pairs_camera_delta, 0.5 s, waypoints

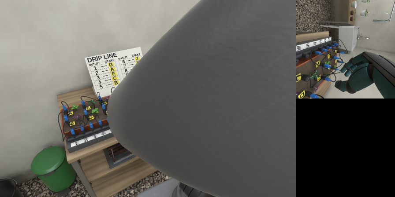R -102 -40 757, -44 18 88, -80 36 -48, 21, tips 13 22 105, 18 56 105, 3 56 105. Base. Camera 1544, 0 -78 -63

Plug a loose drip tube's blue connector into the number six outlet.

position x=+34 y=+55 z=+17 rotation rx=-17.6 ry=-2.8 rz=-24.7 thumb thumb_x=+0 thumb_y=+0 thumb_z=+0 index index_x=+0 index_y=+0 index_z=+0 middle middle_x=+0 middle_y=+0 middle_z=+0 | base forward=+0 left=+0 turn_left=+0.0
